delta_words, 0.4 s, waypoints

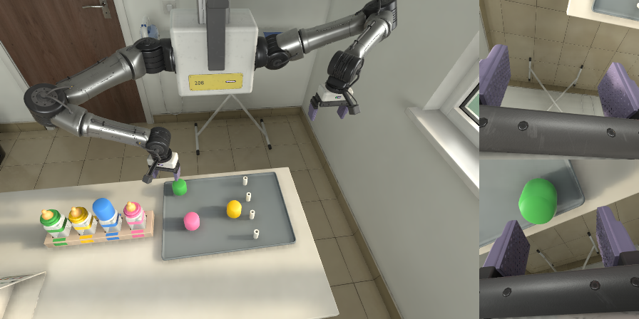R -231 816 621, 0 100 0, -99 0 13, 72. L 323 571 710, 0 100 0, -99 0 -15, 94. Base. Camera 940, 4 76 65, 100 -5 0

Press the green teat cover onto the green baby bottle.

R right 31 down 44 away 33 ccw 16 L right 0 tipaway 0 B500500500
